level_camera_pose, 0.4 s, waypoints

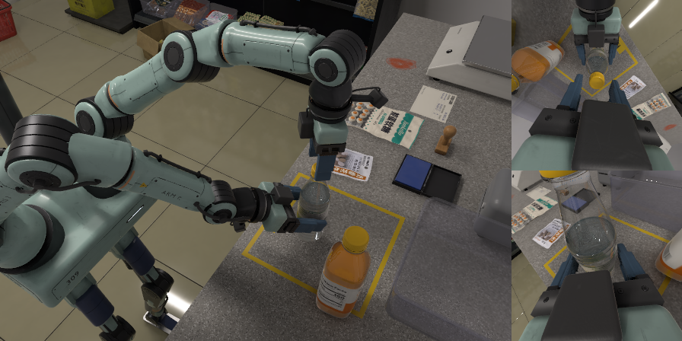R 119 710 521, 85 46 26, 29 0 -96, 74. L 120 560 520, 0 100 0, -9 0 100, 51. Camera 793, 0 75 67, 100 0 0
R530678380585546526529500404074 L530640380500600500491500600051

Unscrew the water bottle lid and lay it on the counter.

R532678381585546526529500404074 L530644380500600500491500600051
